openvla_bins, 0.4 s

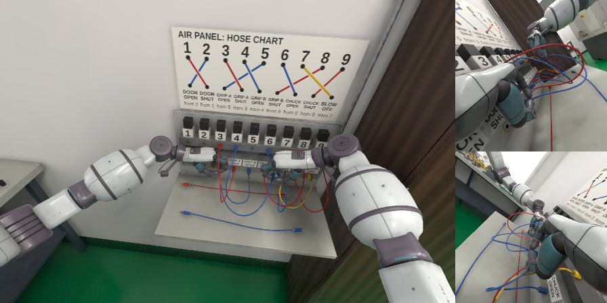R 156 98 744, -32 58 75, -91 -42 -6, 0, tips 25 44 134, 27 71 136, 9 56 78. L -29 85 855, 56 60 57, -83 46 32, 0, tips 24 -44 133, 27 -71 135, 9 -56 78. Base. Camera 708, 4 -78 -63

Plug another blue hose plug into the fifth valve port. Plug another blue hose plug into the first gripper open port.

128 128 128 128 128 128 0 128 128 128 128 128 128 128 128 128 129 128 129 128 128 128 0 128 128 128 128 128 128 128 128 128 128 128 128
